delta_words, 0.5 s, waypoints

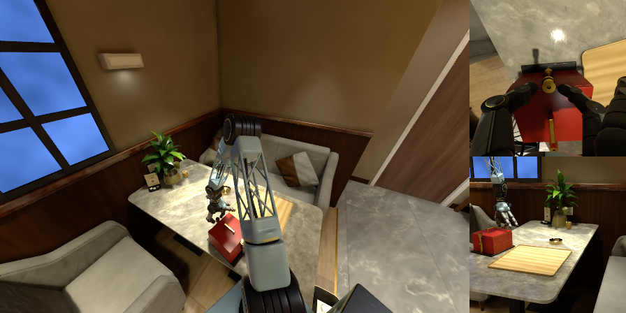R -117 928 659, 0 100 0, 76 0 65, 39, tips 0 -32 175, 30 125 157, 0 30 178, -30 125 157. Base. Camera 1089, 0 55 84, 100 0 0

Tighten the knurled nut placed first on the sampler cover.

R right 1 away 6 ccw 28 close 1t500499500i500500500m500500500r500500501 B500500500
